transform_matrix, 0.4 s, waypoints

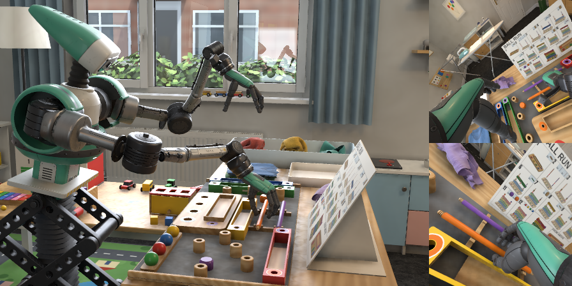R 656 12 34, 0 0 -100, 100 -5 0, 26, tips 15 27 124, 21 68 125, 4 68 125, -12 69 122, -28 70 109. L 567 190 339, 0 0 -100, -100 0 0, 96, tips 15 12 123, 21 -106 124, 4 -106 125, -13 -107 122, -28 -104 102. Base. Camera 731 -1541 549, -14 97 -19, 99 15 1
right matrix: 0.046 0.999 0.003 0.656 0.999 -0.046 -0.004 0.012 -0.004 0.003 -1.000 0.034; gripper: 0.026; thumb: 0.015 0.027 0.124; index: 0.021 0.068 0.125; middle: 0.004 0.068 0.125; ring: -0.012 0.069 0.122; little: -0.028 0.070 0.109
left matrix: 0.000 -1.000 0.004 0.567 -1.000 0.000 0.003 0.190 -0.003 -0.004 -1.000 0.339; gripper: 0.096; thumb: 0.015 0.012 0.123; index: 0.021 -0.106 0.124; middle: 0.004 -0.106 0.125; ring: -0.013 -0.107 0.122; little: -0.028 -0.104 0.102
base: 0.000 0.000 0.000

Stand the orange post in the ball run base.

right matrix: 0.045 0.999 0.003 0.656 0.999 -0.045 -0.003 0.011 -0.003 0.003 -1.000 0.029; gripper: 0.028; thumb: 0.014 0.024 0.125; middle: 0.004 0.069 0.125; little: -0.027 0.070 0.109
